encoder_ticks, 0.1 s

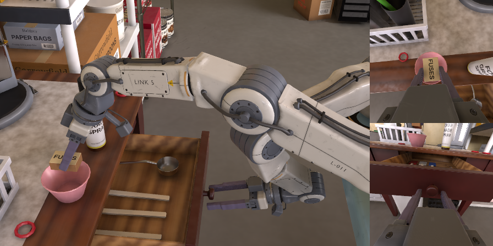R joints -35 87 137 37 -110 26, 639 -99 662, 96 -1 -27, -1 -100 0, 50. L joints -18 62 41 -10 52 22, 956 -2 855, 44 0 -90, -1 -100 0, 39. Torso joints 580. Camera 609 671 1502, 10 -78 -61, -99 -12 -1
1648,3037,3610,2466,791,2340,50,1842,2752,2515,1938,2643,2298,39,580

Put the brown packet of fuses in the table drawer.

1729,3069,3600,2384,830,2312,50,1793,2651,2727,1890,2543,2390,29,580
